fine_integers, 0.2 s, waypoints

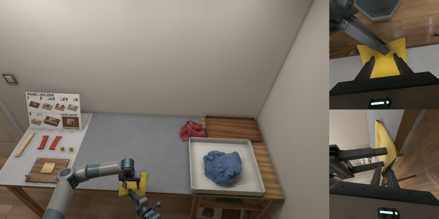R 508 3 18, 70 66 -28, -37 0 -93, 18. L 547 -2 16, 0 0 -100, -1 100 0, 70. Base. Camera -75 -227 1349, 71 3 -70, 5 -100 2
50825,327,1788,-16126,9607,-3888,1849,54670,-219,1583,-186,31399,16,6989,0,0,0

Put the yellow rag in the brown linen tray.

50654,547,1153,-16181,9677,-3829,1300,54609,-195,1388,-169,31428,41,6990,-11,3,0
